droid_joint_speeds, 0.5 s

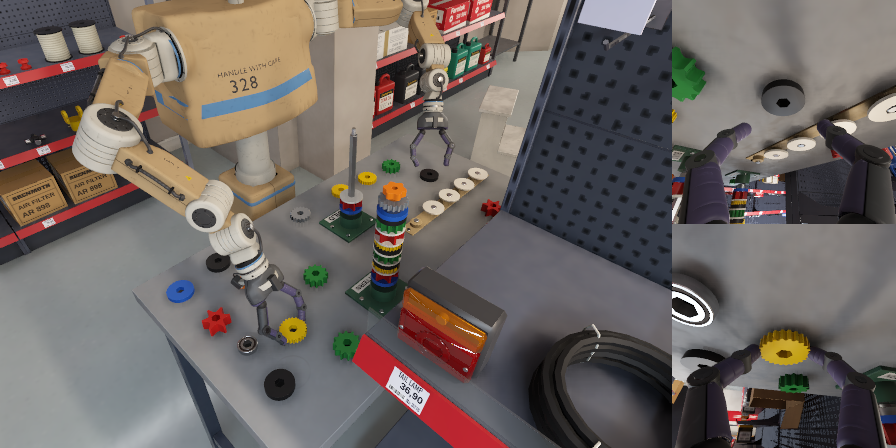R joints 89 41 -123 81 -29 -10 25, 546 -321 17, 48 12 -87, -25 97 0, 51, tips 0 -34 146, 0 34 146. L joints 96 71 -123 106 -34 1 -12, 413 364 55, 36 -34 -87, 69 72 0, 74, tips 0 46 146, 0 -45 147. Torso joints 582. Base. Camera 987 -646 754, -53 55 -65, 71 70 1

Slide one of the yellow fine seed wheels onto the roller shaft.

[0.15, 0.06, 0.05, 0.16, -0.17, -0.01, 0.07, 0.71, 0.000, 0.000, 0.000, 0.000, 0.000, 0.000, 0.00, 0.00, 0.00, 0.00, 0.00, 0.00, 0.00, 0.41, 0.000, 0.000, 0.000, 0.000, 0.000, 0.000, 0.000, 0.000, 0.000, 0.000]
